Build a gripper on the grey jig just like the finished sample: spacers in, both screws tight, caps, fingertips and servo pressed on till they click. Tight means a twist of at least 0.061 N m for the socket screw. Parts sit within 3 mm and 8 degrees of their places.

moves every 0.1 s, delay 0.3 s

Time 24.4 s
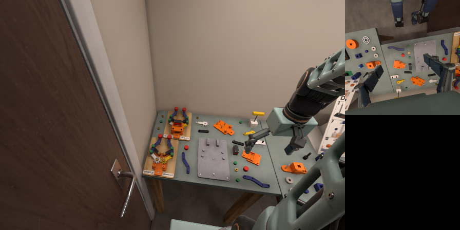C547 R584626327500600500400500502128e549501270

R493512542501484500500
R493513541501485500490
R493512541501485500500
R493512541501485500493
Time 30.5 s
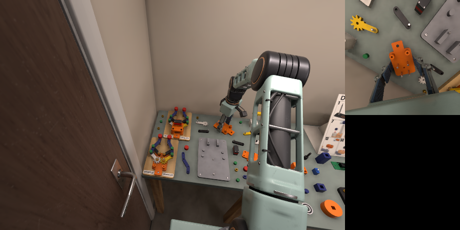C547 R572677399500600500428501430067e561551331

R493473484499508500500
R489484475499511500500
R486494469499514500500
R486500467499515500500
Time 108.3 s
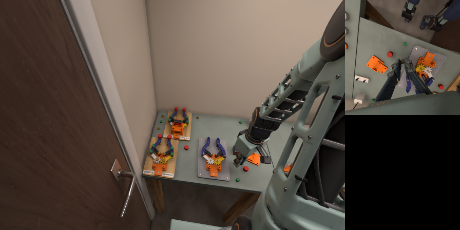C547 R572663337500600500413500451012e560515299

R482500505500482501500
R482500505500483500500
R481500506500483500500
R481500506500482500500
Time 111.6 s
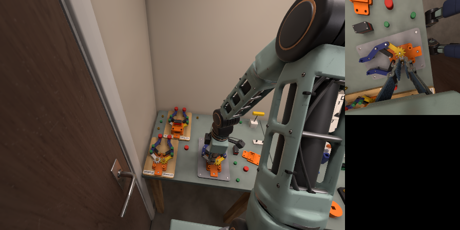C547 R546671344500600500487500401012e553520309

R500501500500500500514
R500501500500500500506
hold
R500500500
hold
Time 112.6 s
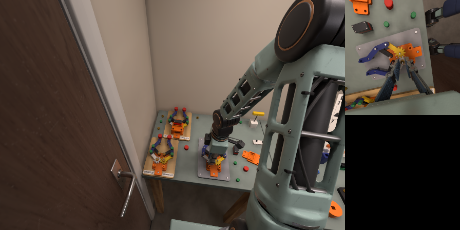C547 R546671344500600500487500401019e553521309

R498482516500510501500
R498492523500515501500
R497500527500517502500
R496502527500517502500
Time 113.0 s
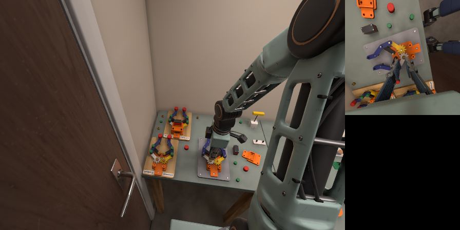C547 R545662346499600501482501402019e553516303

R497502527501517502500
R497501528501517501500
R498501527501517501500
R497502527502517502504
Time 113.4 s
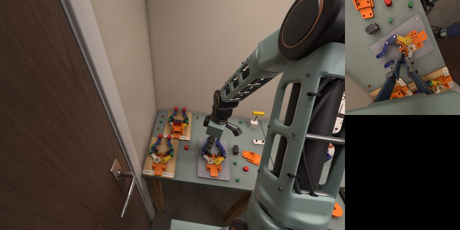C547 R544661358497600501458499409019e552518307

R497502527502517502500
R497501527502517501500
R497501527502517501500
R497502527502517501504
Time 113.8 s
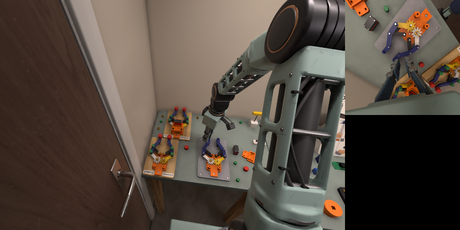C547 R543662370495600503435499424019e551523312

R497502527502517501497
R496501526502517501500
R496501527502517500500
R497502526502517500500
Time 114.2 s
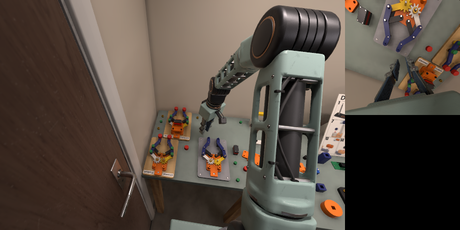C547 R541663380495600506420500440023e548527317

R498502526502517501500
R498501527502517501500
R497501527502517500504
R496501527503517500500
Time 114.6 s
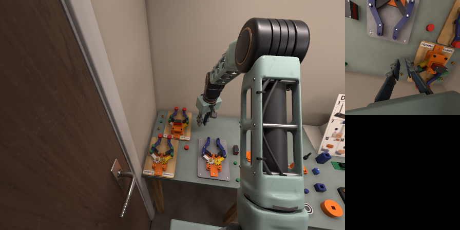C547 R539663393496599510406500466020e544532322

R497501526503517500500
R499503526502517500500
R498511525502515500500
R498520521502512499500
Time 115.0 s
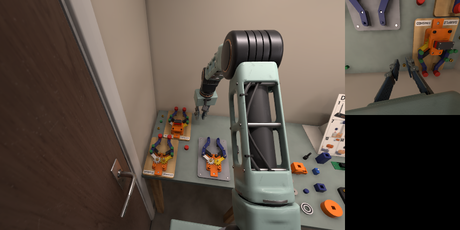C547 R538664405499599513400500492024e539538327

R499524514501507499500
R500523507501502500503
R501519503
R501513502
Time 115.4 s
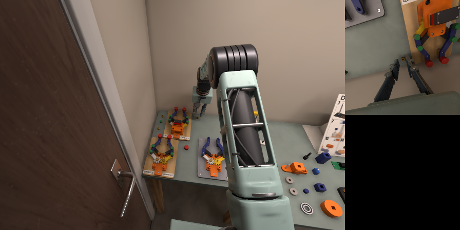C547 R537670415502599515401500513024e533548332

R500506501501500500495
R500502500
hold
hold
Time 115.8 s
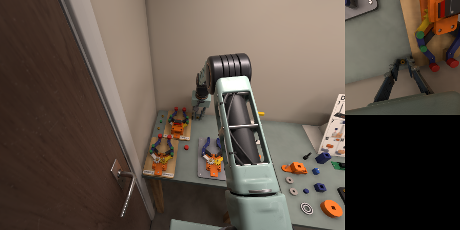C547 R537677416502599515401500513027e533554335

hold
R500500500499499500486
hold
R500500500500500500500
hold
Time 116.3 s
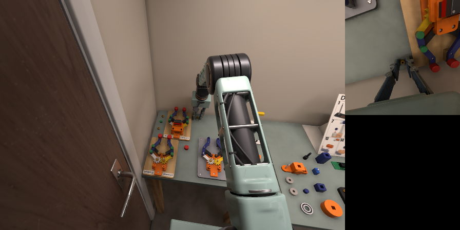C547 R537677416502599516401500514022e533554335

hold
hold
hold
hold
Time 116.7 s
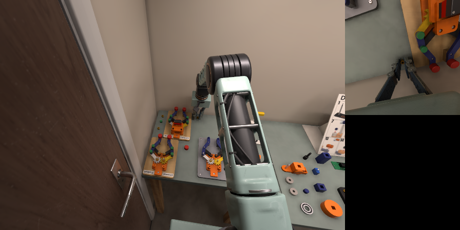C547 R537677416502599515401500513013e533555335

R500494500
R500486498
R499477496
R499471494500499500500
R501472488500494500500
R503477480499489500500
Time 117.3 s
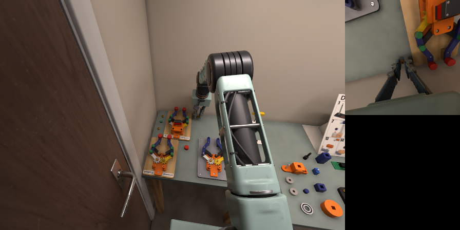C547 R537673415502599516401500513013e533552334

R504486476499485500500
R503495476499483500500
R503500476499482500500
R504500475500481500500
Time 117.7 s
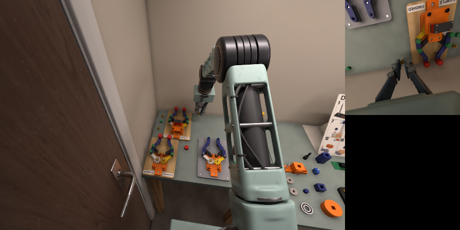C547 R538662409500599516400500501013e535541329

R505500475500482500500
R504501474499482500500
R504501475499482500500
R504500475499482501500
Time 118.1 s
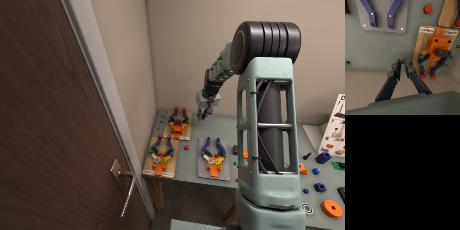C547 R539662400497599516403500477013e542534323

R504499475499482501500
R504499475500482500500
R504500475500482500500
R505500475499482500500
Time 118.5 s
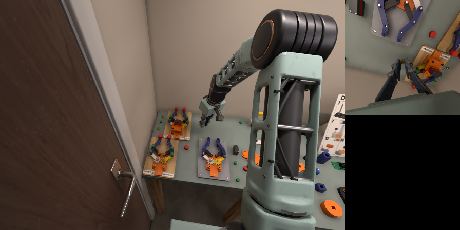C547 R541662389493599514412500452013e549529319

R505501475499482500500
R504500476500483500500
R504500475500482500500
R505500475499482500500
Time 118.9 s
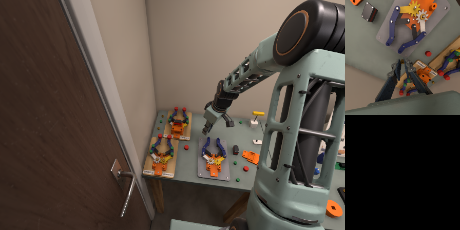C547 R544662376489599511431500427013e556525314

R505500475499482500500
R505500476499482500500
R505501476500482500500
R504502477500483501500
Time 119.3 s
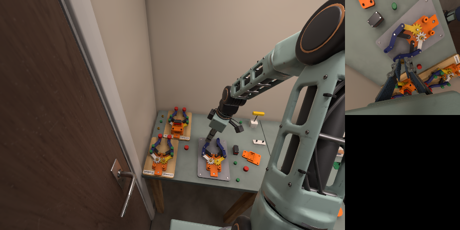C547 R545662367487599508451500413013e562522309

R503503480499486501500
R503505484499489500500
R502509490499493500500
R500510496
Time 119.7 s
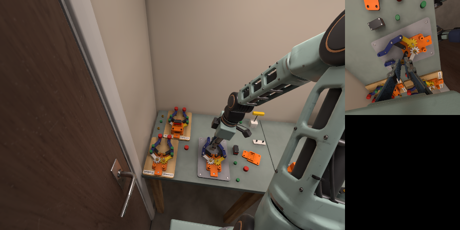C547 R548662355485599504478500402013e568521304

R500507500
hold
R500500500501500499500
hold
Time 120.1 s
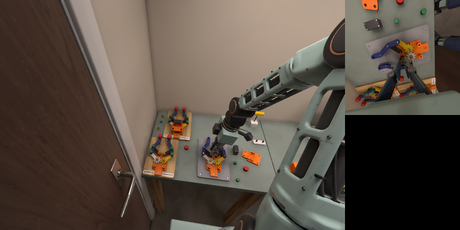C547 R548666352484599501487499401013e570522304

R500500500500500500500
R500500500
hold
hold
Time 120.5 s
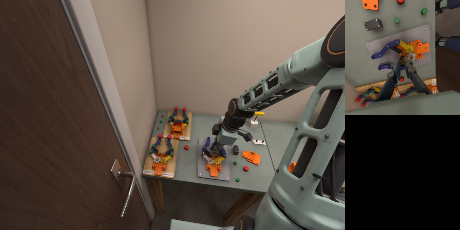C547 R548666352485599502487500401013e570522305

hold
R500501499
R500502499
hold
R500503500
R499504500
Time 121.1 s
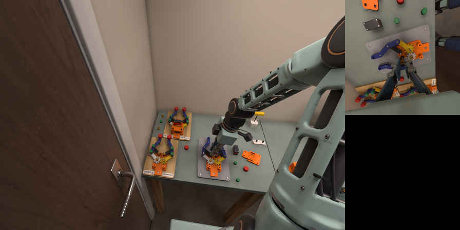C547 R548666352485599502487500401013e570522305

R499505500
R500505500
R500505500
R500505500
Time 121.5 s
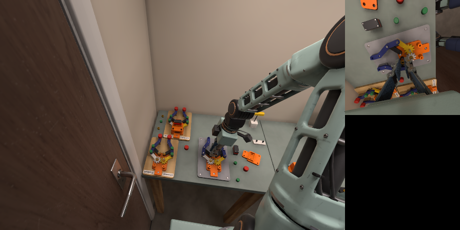C547 R548667351485599502487500401013e570523306

R500504500
hold
R500501500
R500502500
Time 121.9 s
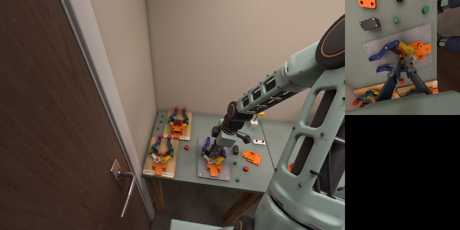C547 R548670351485599502487500401013e570524307

hold
hold
hold
R500500500500500500514
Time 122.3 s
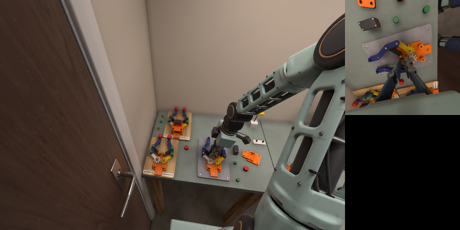C547 R548670351485599502487500401013e570525308

R500500500500500500505
hold
hold
hold
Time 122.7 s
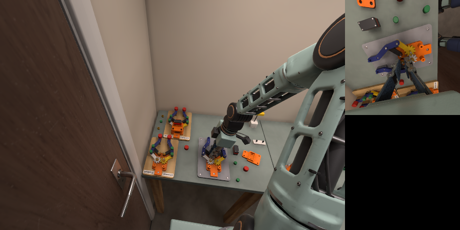C547 R548671351485599502487500401016e570525308

hold
R500493500
R500486500
R499478500
R496474502
R488476509
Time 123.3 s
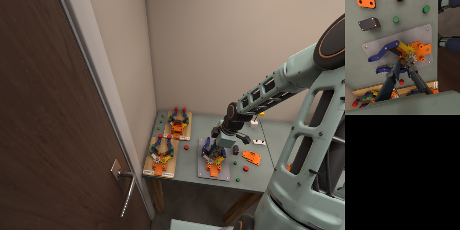C547 R548670351485599502487500401018e570524307

R479483515500501500504
R472491520
R470496522500501501500
R469498522500501501497
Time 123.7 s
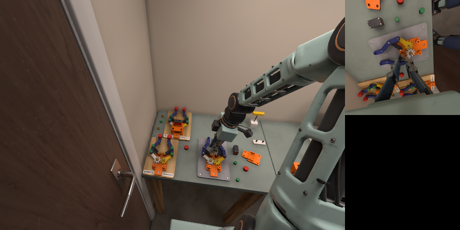C546 R546659353485599502487500401018e568519302

R470498522500502501500
R469498522
R470499522500501500500
R469499522501501500500
